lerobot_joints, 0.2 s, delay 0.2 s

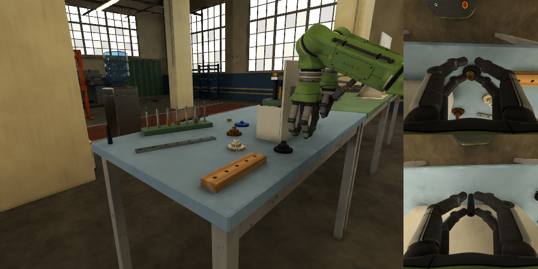R joints -27 -25 51 90 120 144 59, 400 -52 956, 10 -1 -99, 2 100 0, 11, tips 18 -13 147, 18 13 146, -18 14 147, -18 -15 147. L joints -3 -27 39 104 119 149 31, 377 182 934, 4 0 -100, 1 100 0, 12, tips 18 14 147, 18 -14 147, -18 -15 146, -18 14 146. Torso joints 806. Base. Camera 141 862 1118, 67 -69 -27, -72 -69 -3
{"right_j1.pos": -26.6, "right_j2.pos": -24.6, "right_j3.pos": 50.8, "right_j4.pos": 89.8, "right_j5.pos": 120.1, "right_j6.pos": 143.6, "right_j7.pos": 59.5, "right_grip.pos": 9, "right_thumb_x.pos": 18.4, "right_thumb_y.pos": -13.5, "right_thumb_z.pos": 146.8, "right_index_x.pos": 18.4, "right_index_y.pos": 13.3, "right_index_z.pos": 146.3, "right_middle_x.pos": -18.4, "right_middle_y.pos": 14.3, "right_middle_z.pos": 146.7, "right_ring_x.pos": -18.4, "right_ring_y.pos": -14.8, "right_ring_z.pos": 146.8, "left_j1.pos": -3.2, "left_j2.pos": -26.7, "left_j3.pos": 38.6, "left_j4.pos": 104.0, "left_j5.pos": 118.7, "left_j6.pos": 149.2, "left_j7.pos": 31.2, "left_grip.pos": 9, "left_thumb_x.pos": 18.5, "left_thumb_y.pos": 14.1, "left_thumb_z.pos": 146.6, "left_index_x.pos": 18.4, "left_index_y.pos": -13.7, "left_index_z.pos": 146.7, "left_middle_x.pos": -18.4, "left_middle_y.pos": -14.7, "left_middle_z.pos": 146.2, "left_ring_x.pos": -18.4, "left_ring_y.pos": 13.6, "left_ring_z.pos": 146.3, "t1.pos": 806.5, "forward.pos": 0.0, "left.pos": 0.0, "turn_left.pos": 0.0}

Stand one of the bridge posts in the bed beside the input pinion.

{"right_j1.pos": -27.8, "right_j2.pos": -28.5, "right_j3.pos": 55.0, "right_j4.pos": 91.2, "right_j5.pos": 116.7, "right_j6.pos": 147.8, "right_j7.pos": 57.3, "right_grip.pos": 9, "right_thumb_x.pos": 18.4, "right_thumb_y.pos": -12.8, "right_thumb_z.pos": 146.9, "right_index_x.pos": 18.4, "right_index_y.pos": 13.0, "right_index_z.pos": 146.9, "right_middle_x.pos": -18.4, "right_middle_y.pos": 7.9, "right_middle_z.pos": 144.1, "right_ring_x.pos": -18.4, "right_ring_y.pos": -7.4, "right_ring_z.pos": 143.9, "left_j1.pos": -3.2, "left_j2.pos": -26.6, "left_j3.pos": 38.5, "left_j4.pos": 103.9, "left_j5.pos": 118.7, "left_j6.pos": 149.2, "left_j7.pos": 31.3, "left_grip.pos": 10, "left_thumb_x.pos": 18.4, "left_thumb_y.pos": 14.3, "left_thumb_z.pos": 146.6, "left_index_x.pos": 18.4, "left_index_y.pos": -14.0, "left_index_z.pos": 146.8, "left_middle_x.pos": -18.4, "left_middle_y.pos": -5.3, "left_middle_z.pos": 143.3, "left_ring_x.pos": -18.4, "left_ring_y.pos": 5.2, "left_ring_z.pos": 143.5, "t1.pos": 806.5, "forward.pos": 0.0, "left.pos": -0.1, "turn_left.pos": 0.0}
